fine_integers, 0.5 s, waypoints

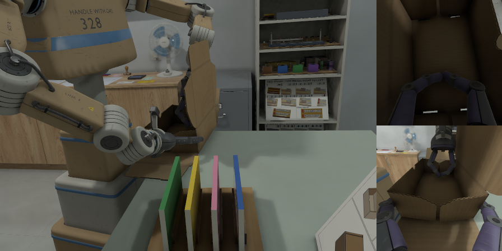R 332 -86 841, -5 95 -30, 100 5 0, 126, tips 0 -87 137, 0 83 139. L 334 61 828, 3 -47 -88, -100 0 -3, 0, tips 0 13 140, 0 -1 135. Base. Camera 683 -842 1169, -35 88 -33, 94 34 -7
33166,-8563,84128,-13926,-14610,-10173,12610,0,-8729,13679,0,8291,13929,33448,6112,82821,19483,-19724,5220,0,0,1271,13993,0,-120,13532,0,0,0

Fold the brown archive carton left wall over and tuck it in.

31681,-10717,84024,-15039,-13864,-10949,12610,0,-7595,14257,0,6405,14733,33843,3761,92886,11182,-26737,6156,4708,0,3146,14529,0,-3177,14712,2,5,1
